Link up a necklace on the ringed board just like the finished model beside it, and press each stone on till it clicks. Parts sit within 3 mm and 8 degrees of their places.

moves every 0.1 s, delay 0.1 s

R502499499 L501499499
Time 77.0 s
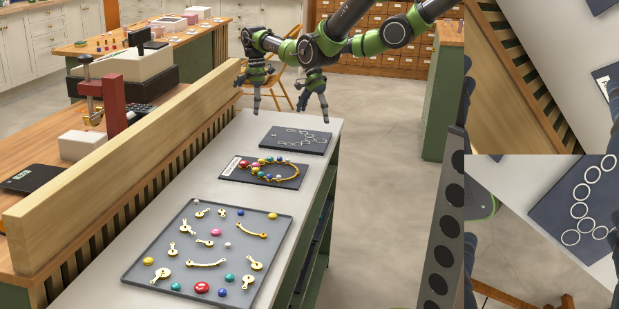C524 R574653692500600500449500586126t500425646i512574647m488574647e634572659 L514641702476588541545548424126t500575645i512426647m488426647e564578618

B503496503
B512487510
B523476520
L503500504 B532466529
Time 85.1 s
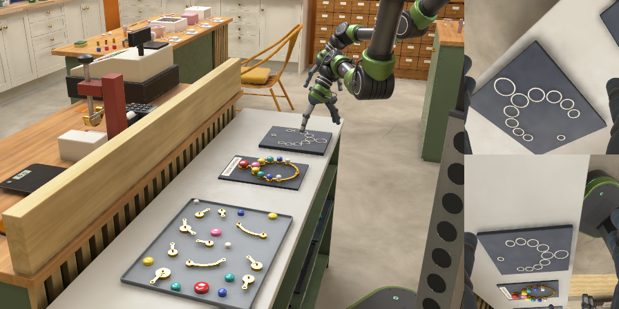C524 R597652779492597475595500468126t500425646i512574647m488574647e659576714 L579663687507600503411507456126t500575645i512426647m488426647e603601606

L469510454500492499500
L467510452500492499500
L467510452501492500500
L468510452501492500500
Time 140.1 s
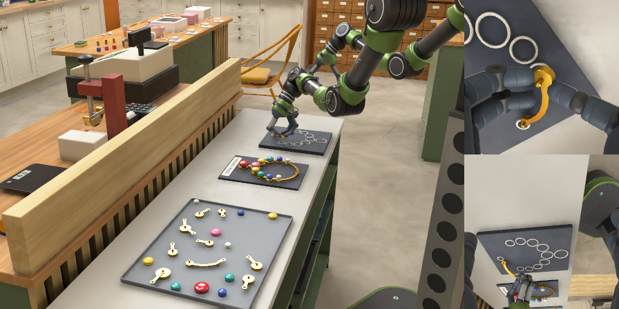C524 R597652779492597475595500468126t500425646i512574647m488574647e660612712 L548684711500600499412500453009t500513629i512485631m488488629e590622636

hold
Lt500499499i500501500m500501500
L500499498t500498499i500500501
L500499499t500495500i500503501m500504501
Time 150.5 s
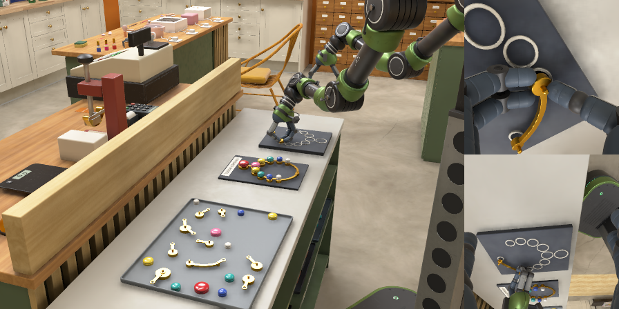C524 R597652779492597475595500468126t500425646i512574647m488574647e660612712 L547690711495600497414494449009t500513630i512487630m488487631e590620640

hold
L500501499
hold
hold
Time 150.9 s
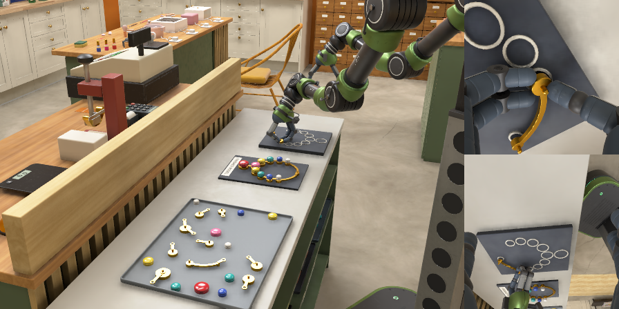C524 R597652779492597475595500468126t500425646i512574647m488574647e660612712 L547690712495600497414494449009t500513630i512487630m488487631e590620640

hold
hold
L500499499
hold
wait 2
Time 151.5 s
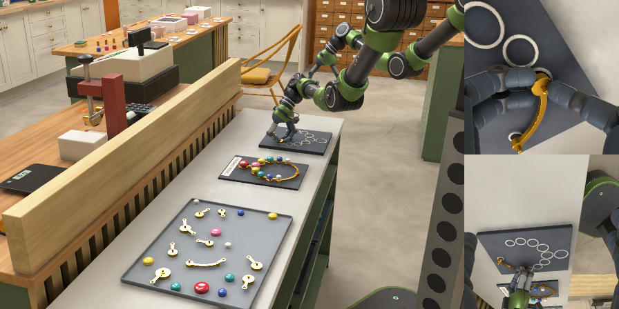C524 R597652779492597475595500468126t500425646i512574647m488574647e660612712 L547690712495600497414494449009t500513630i512487630m488487631e590620640

L501499498
hold
hold
hold
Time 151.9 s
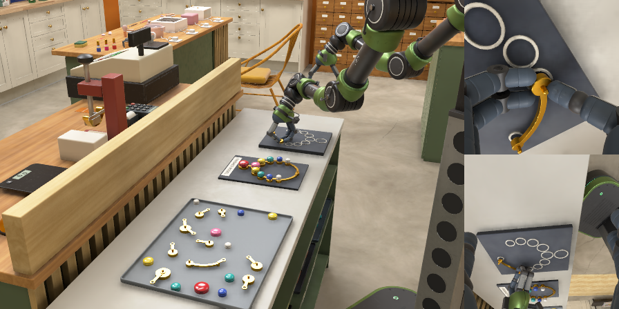C524 R597652779492597475595500468126t500425646i512574647m488574647e660612712 L548690711495600497414494449009t500513630i512487630m488487631e590620640

hold
Lt500499500m500501500
Lt500501500i500499500m500499500
Lt500503500i500498500m500498500
Lt500504500i500496500m500496500
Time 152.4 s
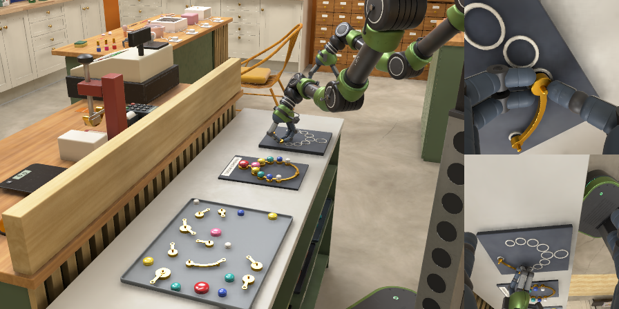C524 R597652779492597475595500468126t500425646i512574647m488574647e660612712 L548690711495600497414494449011t500514630i512486631m488486631e590620640

hold
Lt500503500
hold
Lt500504500i500497500m500497500
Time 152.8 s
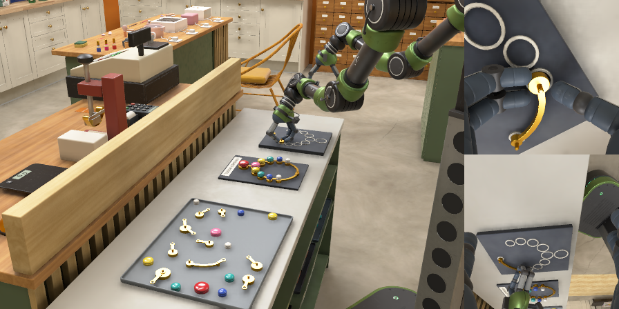C524 R597652779492597475595500468126t500425646i512574647m488574647e660612712 L548690711495600497414494449018t500518630i512483631m488483631e590620640

Lt500505500i500496500m500495500
hold
hold
hold
hold
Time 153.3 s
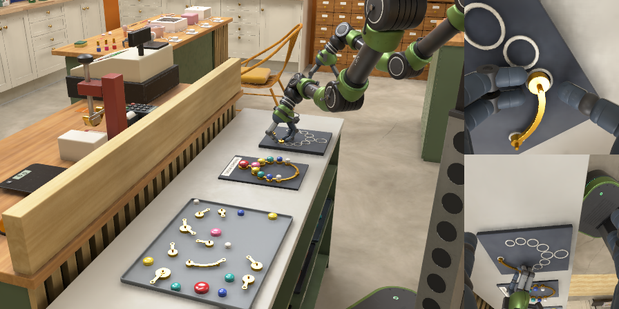C524 R597652779492597475595500468126t500425646i512574647m488574647e660612712 L548690711495600497414494449027t500523630i512479631m488478631e590620640

hold
L499499497
L498499497
L497499496
L497499497
L497500497
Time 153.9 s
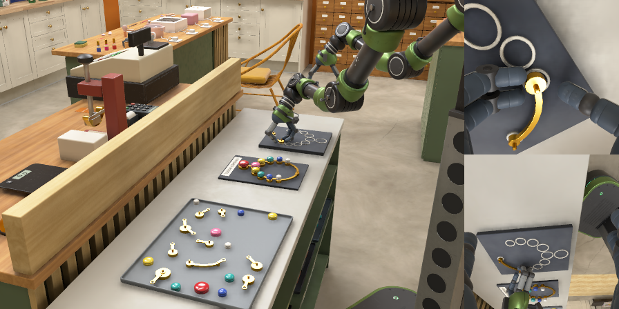C524 R597652779492597475595500468126t500425646i512574647m488574647e660612712 L547690711495600497414494449027t500523630i512479631m488478631e590620639

L498500497
L498499497
hold
L499499498
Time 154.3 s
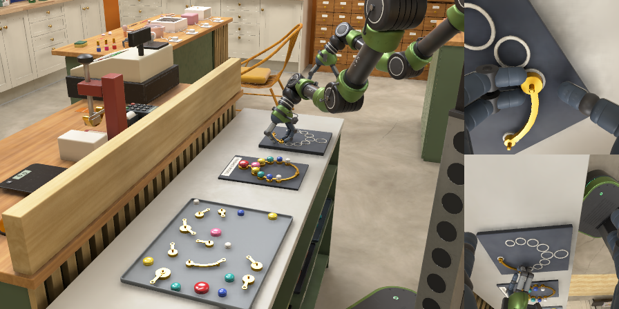C524 R597652779492597475595500468126t500425646i512574647m488574647e660612712 L546690710495600497414494449027t500523630i512478631m488478631e589620639

L499499498
hold
hold
L502490499501500499500m500501499
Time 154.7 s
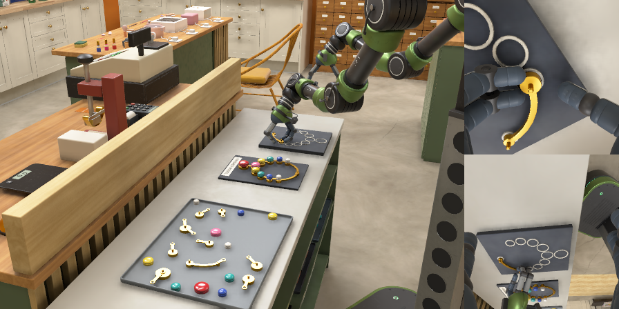C524 R597652779492597475595500468126t500425646i512574647m488574647e660612712 L546690710495600497414494449028t500523630i512478631m488478631e589621639

L503480497502500498500
L499473483503500497500
L493473465503499496500
L487481449
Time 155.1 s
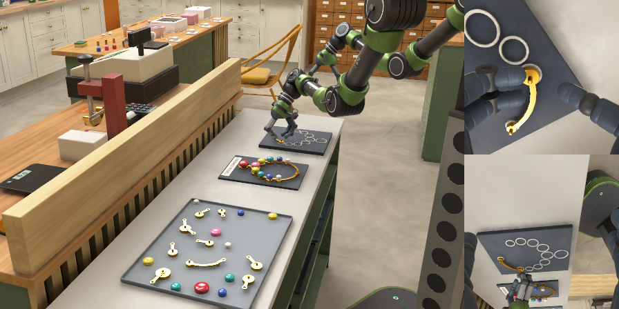C524 R597652779492597475595500468126t500425646i512574647m488574647e660612712 L546682706498600500414498449027t500523630i512478631m488479630e590625633

L484489441
L482497436500499499500
L482500435
L482501434
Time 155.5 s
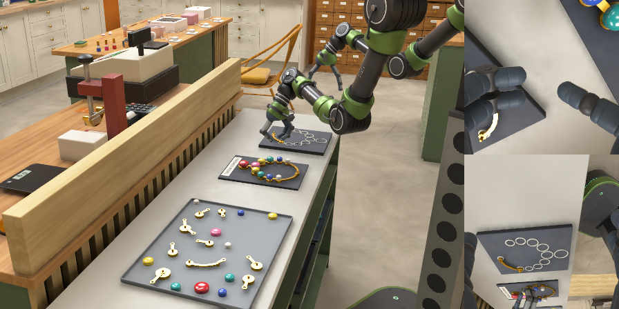C524 R597652778492597475595500468126t500425646i512574647m488574647e660612712 L540680685500600501415501448027t500523630i512478631m488479630e592632616

L483500434499499500500
L483499434
L482499435
L481499436499499500500
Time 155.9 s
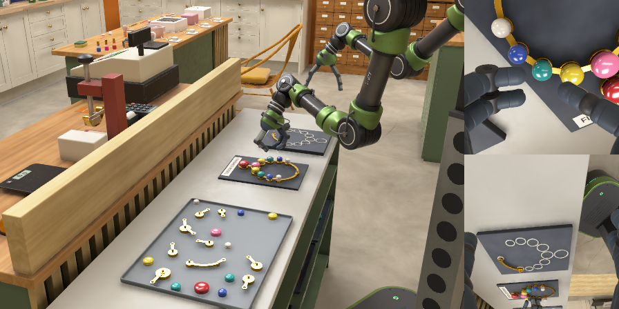C524 R597652779492597475595500468126t500425646i512574647m488574647e660612712 L534680663500600501415501447027t500523630i512478631m488479630e597636600

L481499437
L482498437500498501500
L484498437
L485499436500498501500
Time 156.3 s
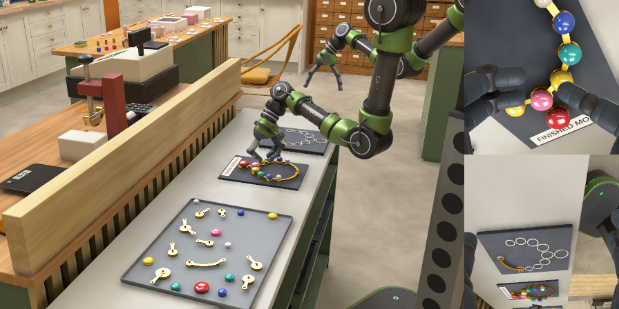C524 R597652779492597475595500468126t500425646i512574647m488574647e660612712 L526679638500600501416501446027t500523630i512478631m488479630e603638590

L484500436499496500500
L484501435499493500500
L483500435499490501500
L484501436499487501500
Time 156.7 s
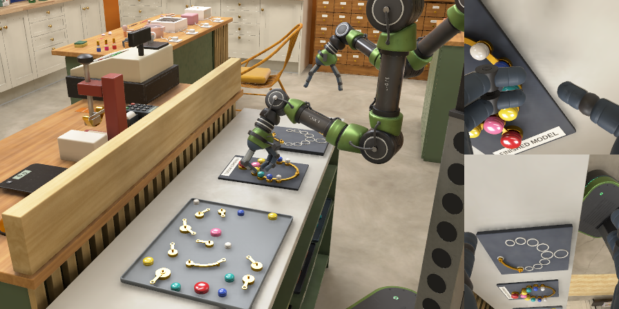C524 R597652778492597475595500468126t500425646i512574647m488574647e660612712 L521680618501600501420501440027t500523630i512478631m488479630e609638585

L483501437499485501500
L483502438499483500500
L482503438499483500500
L482502438499483500500
